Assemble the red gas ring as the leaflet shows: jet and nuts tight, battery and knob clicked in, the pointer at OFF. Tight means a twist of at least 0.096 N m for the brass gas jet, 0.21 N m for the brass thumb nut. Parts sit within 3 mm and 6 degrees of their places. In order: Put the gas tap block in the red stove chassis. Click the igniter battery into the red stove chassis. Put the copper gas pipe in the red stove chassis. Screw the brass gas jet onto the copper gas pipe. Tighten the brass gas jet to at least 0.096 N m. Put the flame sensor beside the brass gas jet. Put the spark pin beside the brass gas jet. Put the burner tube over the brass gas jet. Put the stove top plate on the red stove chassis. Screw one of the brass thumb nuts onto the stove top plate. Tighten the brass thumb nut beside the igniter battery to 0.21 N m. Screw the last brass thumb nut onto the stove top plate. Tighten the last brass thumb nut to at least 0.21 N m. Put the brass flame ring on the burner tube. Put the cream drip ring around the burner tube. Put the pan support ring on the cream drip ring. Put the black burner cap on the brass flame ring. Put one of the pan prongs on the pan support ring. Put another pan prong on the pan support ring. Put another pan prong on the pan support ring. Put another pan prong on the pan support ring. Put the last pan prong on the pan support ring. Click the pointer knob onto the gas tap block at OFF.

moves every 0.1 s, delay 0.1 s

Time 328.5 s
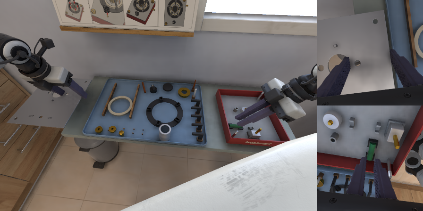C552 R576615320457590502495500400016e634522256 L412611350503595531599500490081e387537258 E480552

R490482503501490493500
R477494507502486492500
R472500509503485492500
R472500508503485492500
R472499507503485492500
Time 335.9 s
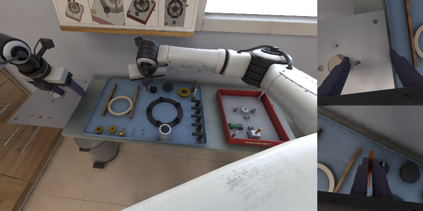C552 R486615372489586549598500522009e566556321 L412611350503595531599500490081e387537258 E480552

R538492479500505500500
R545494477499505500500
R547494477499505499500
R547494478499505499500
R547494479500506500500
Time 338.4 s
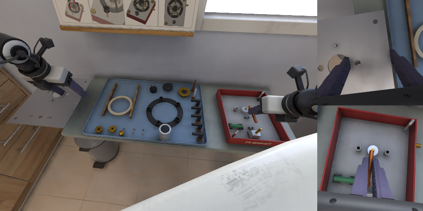C552 R593614329504586550600500491009e634520246 L412611350503595531599500490081e387537258 E480552

R500511497
R500511497
R501510497
R501510497
R500507498
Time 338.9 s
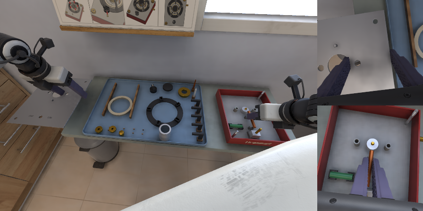C552 R593620327504587550600500491009e634521248 L412611350503595531599500490081e387537258 E480552

hold
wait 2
R501501500
R501503501
R501504501
R500504500
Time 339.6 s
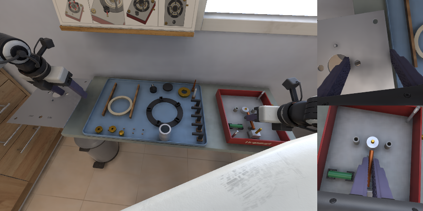C552 R593622327504587550600500491009e635522249 L412611350503595531599500490081e387537258 E480552

R500503500
R500502500
R500502500
R500503500
R500503500
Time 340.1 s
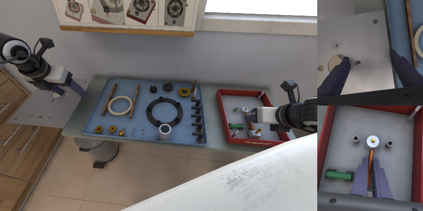C552 R593623327504587550600500491009e635523250 L412611350503595531599500490081e387537258 E480552

R500503500
hold
hold
R500501499500500500516
hold
hold
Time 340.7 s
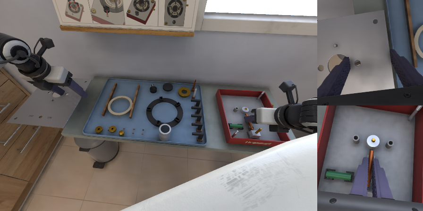C552 R593624327505586550600500491010e635523251 L412611350503595531599500490081e387537258 E480552

hold
R501500500
hold
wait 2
R500497500
R500493500
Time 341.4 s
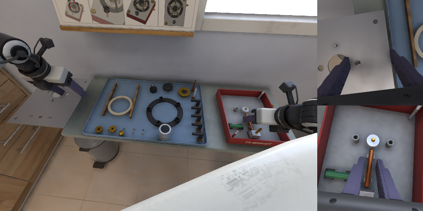C552 R593624327504587550600500491025e635523251 L412611350503595531599500490081e387537258 E480552

R500492500
R500492500
R500492501
R500492501e500500495
R499487503496500500500
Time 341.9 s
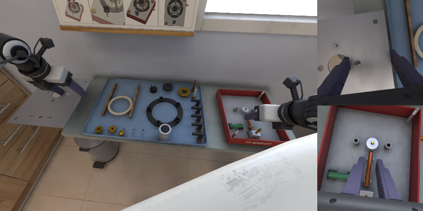C552 R593619327505587550600500491025e634521248 L412611350503595531599500490081e387537258 E480552

R497481506493500501500
R496479507491500501500
R492480506491500501500
R478487502490500501500
R464494499489500501500
